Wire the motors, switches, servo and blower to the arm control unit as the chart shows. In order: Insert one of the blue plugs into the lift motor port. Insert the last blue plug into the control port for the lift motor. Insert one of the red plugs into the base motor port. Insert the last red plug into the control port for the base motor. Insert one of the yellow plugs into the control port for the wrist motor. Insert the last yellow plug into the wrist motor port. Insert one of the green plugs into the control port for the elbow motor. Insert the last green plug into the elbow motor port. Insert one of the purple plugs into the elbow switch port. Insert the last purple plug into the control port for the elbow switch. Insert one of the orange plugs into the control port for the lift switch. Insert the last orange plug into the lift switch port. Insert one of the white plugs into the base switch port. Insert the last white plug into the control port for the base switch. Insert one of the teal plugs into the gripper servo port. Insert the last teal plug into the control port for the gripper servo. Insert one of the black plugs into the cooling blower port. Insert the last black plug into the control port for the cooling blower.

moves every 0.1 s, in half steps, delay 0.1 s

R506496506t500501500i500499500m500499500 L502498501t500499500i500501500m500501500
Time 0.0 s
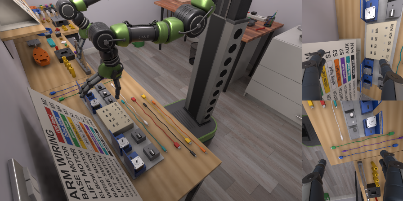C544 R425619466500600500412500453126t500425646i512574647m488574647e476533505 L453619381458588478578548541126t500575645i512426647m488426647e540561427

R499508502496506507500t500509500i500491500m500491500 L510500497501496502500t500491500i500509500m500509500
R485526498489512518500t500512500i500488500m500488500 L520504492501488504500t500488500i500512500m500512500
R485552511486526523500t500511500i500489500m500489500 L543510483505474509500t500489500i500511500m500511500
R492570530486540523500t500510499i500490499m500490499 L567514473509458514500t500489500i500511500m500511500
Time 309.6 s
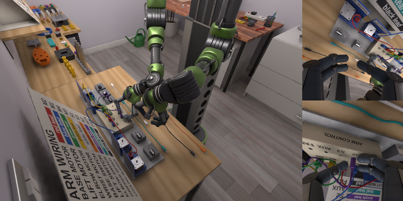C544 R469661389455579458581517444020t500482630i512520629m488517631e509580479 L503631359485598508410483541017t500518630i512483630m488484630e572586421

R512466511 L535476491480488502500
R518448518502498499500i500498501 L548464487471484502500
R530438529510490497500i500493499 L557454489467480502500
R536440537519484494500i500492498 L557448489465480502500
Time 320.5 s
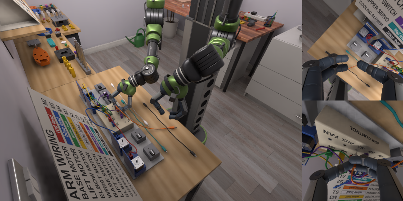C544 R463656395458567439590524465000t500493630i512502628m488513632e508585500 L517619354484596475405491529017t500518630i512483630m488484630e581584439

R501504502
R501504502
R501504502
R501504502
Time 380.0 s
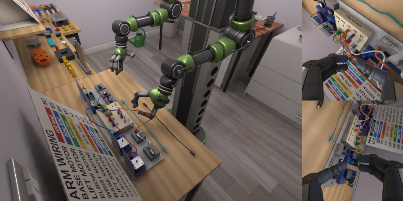C544 R458639443489560421500420440022t500480629i512519631m488519631e531581531 L489639380417554488553570451016t500516629i512483630m488483630e599581439

R530528501527414542500 L547478490542442521500t500503501
R530528501529414539500 L547476483543442518500t500504500
R527524500529414539500 L547478475543440516500
R524522497531414539500 L543476464543440516500t500504498
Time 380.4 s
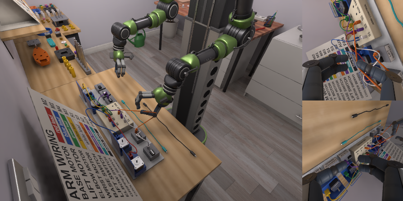C544 R462645444514575436557440443022t500480629i512519631m488519631e526582531 L493636376416547471550587496022t500522633i512483630m488483630e601580443

R521522494532414536500 L536476453541440517500
R514520485532414536500 L529480443541442517500t500496495
R511518480532414536500 L529482437541442517500t500492493
R509516476534414536500 L532482434541442519500t500489492
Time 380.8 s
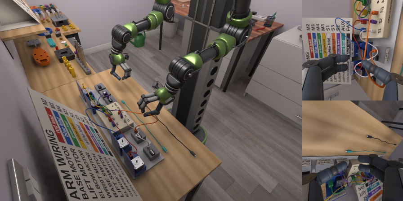C544 R464649443524588459587462469022t500480629i512519631m488519631e520584528 L494634369423546456535588531030t500530634i512483630m488483630e597581444

R513514473536416535500 L539482436541444519500t500485490
R515514474536416535500 L543480437541446517500t500480489
R515514474538416534500 L546480438541446517500t500475488
R515514473540416534500 L546478438541448517500t500470486
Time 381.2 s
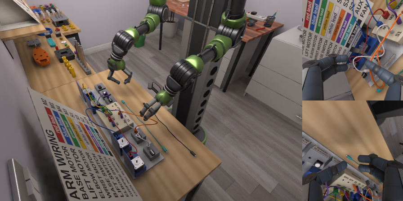C544 R465653439515599496597486520022t500480629i512519631m488519631e513585522 L498633360436552443502575566039t500539635i512483630m488483630e592582444

R515514473542418533500 L548476437541450517500t500466483
R508494500495508497500 L508500498498502501500t500470483i500491500m500490500 B500500500
L504500507486518494500t500467482
R504488513481540485500 Lt500464482i500492500
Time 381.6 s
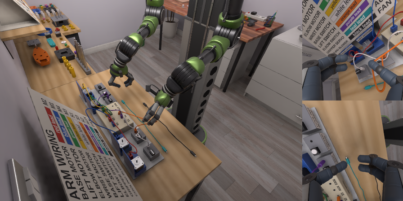C544 R465653439513599499596487524022t500480629i512519631m488519631e512585521 L497635361439553441493571570045t500538632i512476631m488476630e592582444

Lt500469485
Lt500469485
L515488481t500468485
L516490483
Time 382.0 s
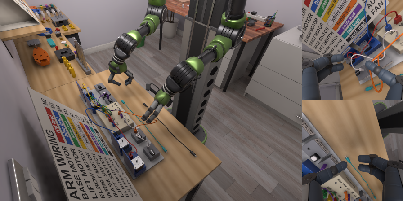C544 R465653439514599498597487522022t500480629i512519631m488519631e512585521 L497635361439553441493571570044t500534632i512474631m488473630e592582443

L517488486
L517488486t500471484
L517488486
L515490487
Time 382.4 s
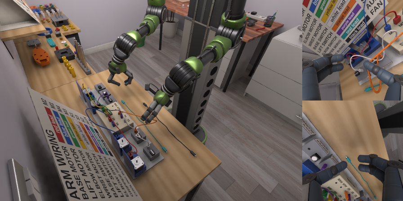C544 R465653439514599498597487522022t500480629i512519631m488519631e512585521 L496635362439553441494571570041t500532631i512474631m488473630e592582443

hold
L515490487
L515490487
L513490488
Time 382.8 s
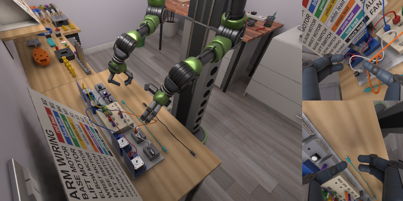C544 R465653439514599498597487522022t500480629i512519631m488519631e512585521 L496636362439553441494571570039t500530631i512474631m488473630e592582443

L514490490
L512490490t500476486
L506492494
L500494500
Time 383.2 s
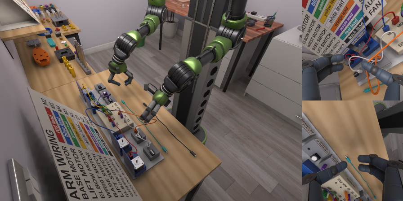C544 R465653439514599498597487522022t500480629i512519631m488519631e512585521 L495636363439553441495571570035t500526629i512474631m488473630e593582442

L493498504
L490500507
L488500510t500484489
L492500509t500488491
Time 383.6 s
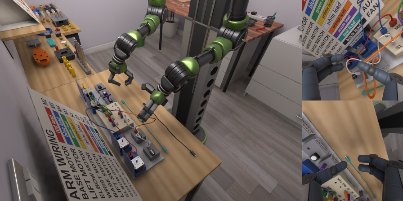C544 R466653438514599498597487522022t500480629i512519631m488519631e512585521 L492637365439553441495572570026t500516624i512474631m488473630e593582440

L495498506t500492494
Lt500495497
Lt500498499
Lt500500501
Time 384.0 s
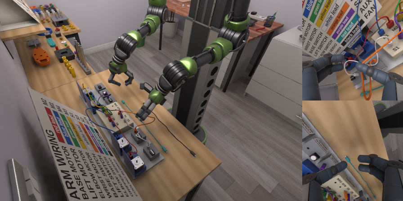C544 R466653438514599498597487522022t500480629i512519631m488519631e512585520 L491638366439553442496572570025t500515624i512474631m488473630e593582439

Lt500502501
Lt500509505
Lt500512505
L499500502t500510504
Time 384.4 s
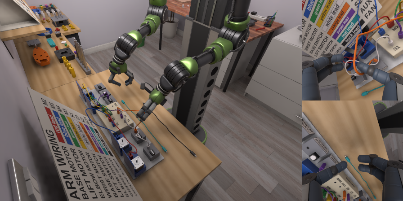C544 R466653438514599499597487522022t500480629i512519631m488519631e512585520 L491637365438553442496572570031t500522627i512474631m488473630e593583439

L497500503t500506502
L497498503
hold
R502498501
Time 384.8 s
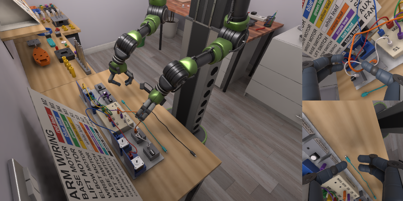C544 R466653438514599499597487522022t500480629i512519631m488519631e512585520 L491637366438553442497572570037t500527629i512474631m488473630e593583439

L501498502
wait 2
L503496503
L506494506
L507492510
L508492512
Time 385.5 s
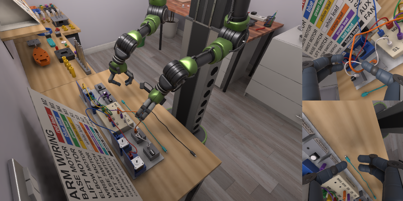C544 R466653438514599499597487522022t500480629i512519631m488519631e512585520 L491637367438553442497572570037t500527629i512474631m488473630e593582439

L508492512
L510492512
L509492510
L509492510
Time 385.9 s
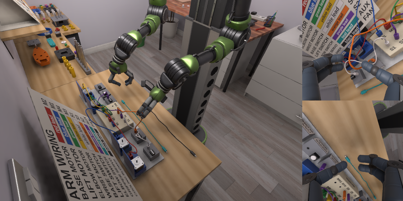C544 R466653438514599499597487522022t500480629i512519631m488519631e512585520 L493635368438553442497572570037t500527629i512474631m488473630e595582441

L507492510
L508492512
L508492512
L510492512
